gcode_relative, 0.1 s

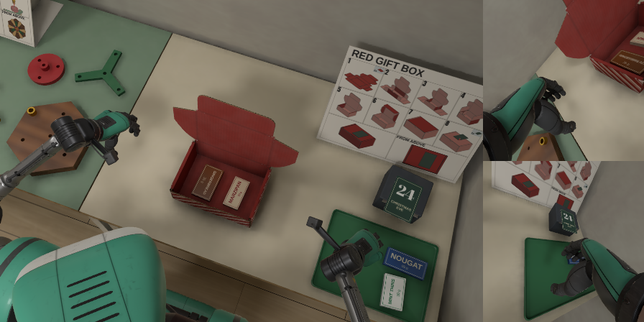R 423 -414 114, 0 0 -100, 82 -57 0, 67, tips 15 6 125, 21 88 126, 4 88 126, -12 88 122, -28 88 109. L 486 230 132, 0 0 -100, -96 28 0, 62, tips 15 -9 125, 21 -85 126, 4 -86 125, -13 -86 122, -27 -88 109. Base. Camera 91 -219 1226, 38 12 -92, 34 -94 2

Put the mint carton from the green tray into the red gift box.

T1 G91 G1 X-2.5 Y-11.6 Z-2.0 A-0.3 B0.3 C-4.1 S66.5
T2 G91 G1 X0.0 Y0.0 Z0.0 A0.0 B0.0 C0.0 S62.1
